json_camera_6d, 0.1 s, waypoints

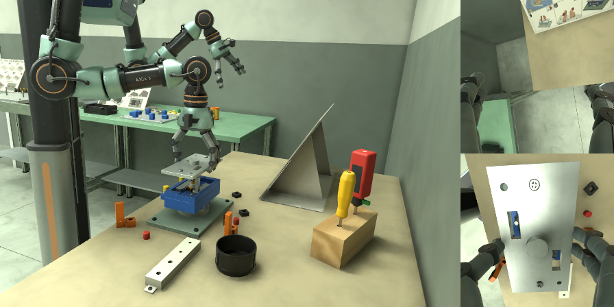R -94 23 867, -5 96 28, 92 16 -36, 82, tips 0 -50 146, 12 49 147, -12 49 147. L 4 -301 1310, 42 85 30, -55 51 -66, 126, tips 0 75 145, 12 -74 147, -12 -74 147. Base. Camera 418, 5 -96 -28
{"right": {"position": [-0.094, 0.023, 0.867], "rotation": [0.384, -0.238, 0.892, 0.922, 0.156, -0.356], "gripper": 0.082, "thumb": [0.000, -0.050, 0.146], "index": [0.012, 0.049, 0.147], "middle": [-0.012, 0.049, 0.147]}, "left": {"position": [0.004, -0.301, 1.310], "rotation": [0.720, -0.114, -0.685, -0.549, 0.510, -0.662], "gripper": 0.126, "thumb": [0.000, 0.075, 0.145], "index": [0.012, -0.074, 0.147], "middle": [-0.012, -0.074, 0.147]}, "base": [0.000, 0.000, 0.000]}

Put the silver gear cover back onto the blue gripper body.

{"right": {"position": [-0.094, 0.029, 0.869], "rotation": [0.376, -0.240, 0.895, 0.925, 0.151, -0.348], "gripper": 0.067, "thumb": [0.000, -0.016, 0.140], "index": [0.012, 0.020, 0.144], "middle": [-0.012, 0.021, 0.144]}, "left": {"position": [0.005, -0.301, 1.310], "rotation": [0.720, -0.114, -0.685, -0.549, 0.511, -0.661], "gripper": 0.126, "thumb": [0.000, 0.075, 0.145], "index": [0.012, -0.074, 0.147], "middle": [-0.012, -0.074, 0.147]}, "base": [0.000, 0.000, 0.000]}
